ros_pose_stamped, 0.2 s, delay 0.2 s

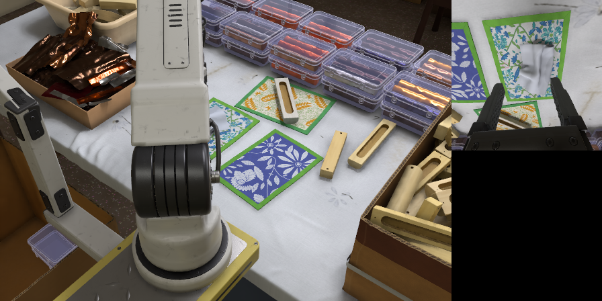R 510 354 881, 0 0 -100, 0 100 0, 60. Camera -161 -313 1580, 56 48 -68, 63 -78 -2
pose: {position: {x: 0.5097, y: 0.3540, z: 0.8814}, orientation: {x: 0.000, y: 1.000, z: -0.002, w: 0.001}}
gripper: {position: 0.0595}

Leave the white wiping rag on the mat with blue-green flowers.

pose: {position: {x: 0.4865, y: 0.3282, z: 0.9120}, orientation: {x: 0.000, y: 1.000, z: 0.000, w: 0.002}}
gripper: {position: 0.0645}
